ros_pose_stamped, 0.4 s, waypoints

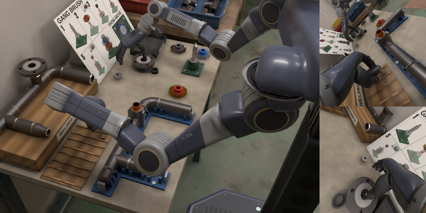R 605 -315 41, 0 0 -100, 81 58 0, 90, tips 15 -7 124, 21 97 125, 4 97 125, -12 97 122, -28 97 106. L 568 92 64, 0 0 -100, 10 99 0, 28, tips 14 -26 124, 23 -67 125, 6 -71 126, -10 -43 55, -22 -42 51. Base. Camera 145 749 880, 21 -69 -69, -95 -32 2
right_pose: {position: {x: 0.6053, y: -0.3148, z: 0.0408}, orientation: {x: -0.456, y: -0.890, z: 0.000, w: 0.001}}
right_gripper: {position: 0.0897}
right_thumb: {thumb_x: 0.0151, thumb_y: -0.0073, thumb_z: 0.1241}
right_index: {index_x: 0.0212, index_y: 0.0974, index_z: 0.1253}
right_middle: {middle_x: 0.0041, middle_y: 0.0975, middle_z: 0.1251}
right_ring: {ring_x: -0.0121, ring_y: 0.0973, ring_z: 0.1220}
right_little: {little_x: -0.0278, little_y: 0.0970, little_z: 0.1061}
left_pose: {position: {x: 0.5678, y: 0.0922, z: 0.0640}, orientation: {x: -0.050, y: -0.999, z: -0.001, w: 0.001}}
left_gripper: {position: 0.0280}
left_thumb: {thumb_x: 0.0142, thumb_y: -0.0257, thumb_z: 0.1241}
left_index: {index_x: 0.0235, index_y: -0.0667, index_z: 0.1252}
left_middle: {middle_x: 0.0061, middle_y: -0.0708, middle_z: 0.1257}
left_ring: {ring_x: -0.0097, ring_y: -0.0430, ring_z: 0.0555}
left_little: {little_x: -0.0218, little_y: -0.0416, little_z: 0.0505}
base: {forward: 0.0000, left: 0.0000, turn_left: 0.000}

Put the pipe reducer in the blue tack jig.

right_pose: {position: {x: 0.6039, y: -0.3152, z: 0.0487}, orientation: {x: -0.456, y: -0.890, z: 0.000, w: 0.001}}
right_gripper: {position: 0.0871}
right_thumb: {thumb_x: 0.0149, thumb_y: -0.0040, thumb_z: 0.1238}
right_index: {index_x: 0.0212, index_y: 0.0964, index_z: 0.1253}
right_middle: {middle_x: 0.0041, middle_y: 0.0965, middle_z: 0.1251}
right_ring: {ring_x: -0.0121, ring_y: 0.0943, ring_z: 0.1220}
right_little: {little_x: -0.0278, little_y: 0.0960, little_z: 0.1071}
left_pose: {position: {x: 0.5576, y: 0.0955, z: 0.0791}, orientation: {x: -0.046, y: -0.999, z: -0.001, w: 0.001}}
left_gripper: {position: 0.0130}
left_thumb: {thumb_x: 0.0182, thumb_y: -0.0577, thumb_z: 0.1121}
left_index: {index_x: 0.0214, index_y: -0.0525, index_z: 0.1211}
left_middle: {middle_x: 0.0055, middle_y: -0.0520, middle_z: 0.1185}
left_ring: {ring_x: -0.0099, ring_y: -0.0425, ring_z: 0.0559}
left_little: {little_x: -0.0214, little_y: -0.0416, little_z: 0.0506}
